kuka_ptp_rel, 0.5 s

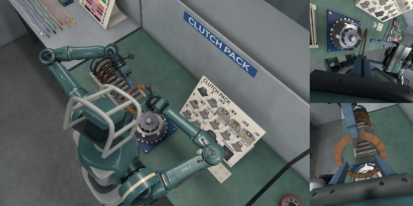R joints 98 14 -84 116 -88 49 12, 297 160 1125, -4 71 -71, 100 6 0, 72. L joints 37 104 -23 131 -34 68 32, 291 233 1151, 4 -70 -71, 5 -71 71, 3. Torso joints 431. Base. Camera -36 -442 2328, 27 40 -88, 82 -58 -1

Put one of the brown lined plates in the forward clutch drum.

R: PTP_REL {A1 -1.23, A2 -2.36, A3 -1.69, A4 -1.19, A5 -2.59, A6 -1.31, A7 0.76}
L: PTP_REL {A1 -0.03, A2 -0.02, A3 0.07, A4 0.02, A5 -0.02, A6 0.00, A7 0.06}
L: GRIP(0.2)
